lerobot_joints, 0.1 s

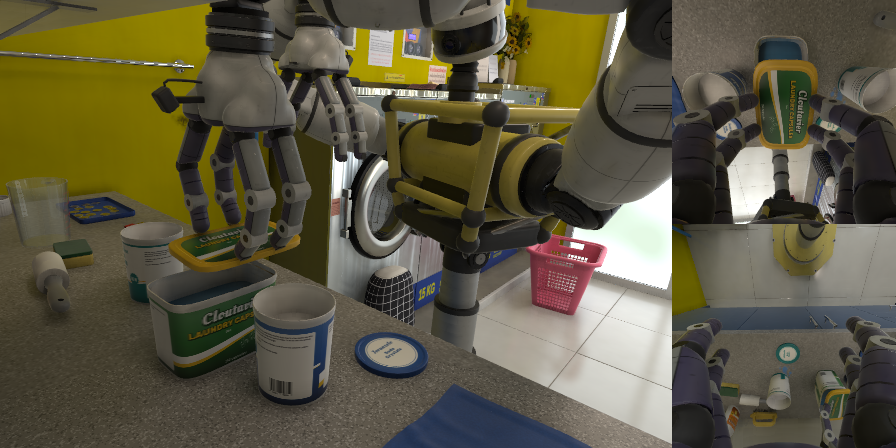R joints 109 11 -64 100 115 -115 -15, 467 0 262, 0 0 -100, -39 92 0, 202, tips 29 -117 235, 29 116 235, -29 116 235, -29 -116 235. L joints -44 141 59 91 -53 86 -24, 696 321 185, 1 -8 -100, 39 -92 8, 82, tips 29 53 234, 29 -55 234, -29 -55 234, -29 57 234. Torso joints 505. Camera 818 938 382, -39 -87 -29, -92 40 4
{"right_j1.pos": 108.7, "right_j2.pos": 11.1, "right_j3.pos": -63.7, "right_j4.pos": 99.8, "right_j5.pos": 115.1, "right_j6.pos": -114.7, "right_j7.pos": -14.7, "right_grip.pos": 100, "right_thumb_x.pos": 29.5, "right_thumb_y.pos": -116.6, "right_thumb_z.pos": 234.7, "right_index_x.pos": 29.5, "right_index_y.pos": 116.4, "right_index_z.pos": 234.7, "right_middle_x.pos": -29.5, "right_middle_y.pos": 116.4, "right_middle_z.pos": 234.7, "right_ring_x.pos": -29.5, "right_ring_y.pos": -116.4, "right_ring_z.pos": 234.7, "left_j1.pos": -44.0, "left_j2.pos": 141.5, "left_j3.pos": 58.5, "left_j4.pos": 91.5, "left_j5.pos": -52.9, "left_j6.pos": 86.3, "left_j7.pos": -24.0, "left_grip.pos": 41, "left_thumb_x.pos": 29.5, "left_thumb_y.pos": 52.8, "left_thumb_z.pos": 233.7, "left_index_x.pos": 29.5, "left_index_y.pos": -54.5, "left_index_z.pos": 234.0, "left_middle_x.pos": -29.5, "left_middle_y.pos": -54.6, "left_middle_z.pos": 234.1, "left_ring_x.pos": -29.5, "left_ring_y.pos": 57.2, "left_ring_z.pos": 234.4, "t1.pos": 505.3}

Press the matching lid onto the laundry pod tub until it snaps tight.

{"right_j1.pos": 108.7, "right_j2.pos": 11.2, "right_j3.pos": -63.6, "right_j4.pos": 99.9, "right_j5.pos": 115.2, "right_j6.pos": -114.6, "right_j7.pos": -14.7, "right_grip.pos": 100, "right_thumb_x.pos": 29.5, "right_thumb_y.pos": -116.6, "right_thumb_z.pos": 234.7, "right_index_x.pos": 29.5, "right_index_y.pos": 116.3, "right_index_z.pos": 234.7, "right_middle_x.pos": -29.5, "right_middle_y.pos": 116.3, "right_middle_z.pos": 234.7, "right_ring_x.pos": -29.5, "right_ring_y.pos": -116.3, "right_ring_z.pos": 234.7, "left_j1.pos": -45.1, "left_j2.pos": 142.1, "left_j3.pos": 57.7, "left_j4.pos": 88.4, "left_j5.pos": -54.2, "left_j6.pos": 85.4, "left_j7.pos": -26.4, "left_grip.pos": 33, "left_thumb_x.pos": 29.5, "left_thumb_y.pos": 49.4, "left_thumb_z.pos": 233.1, "left_index_x.pos": 29.5, "left_index_y.pos": -45.9, "left_index_z.pos": 233.0, "left_middle_x.pos": -29.5, "left_middle_y.pos": -46.0, "left_middle_z.pos": 233.0, "left_ring_x.pos": -29.5, "left_ring_y.pos": 46.1, "left_ring_z.pos": 233.2, "t1.pos": 505.2}
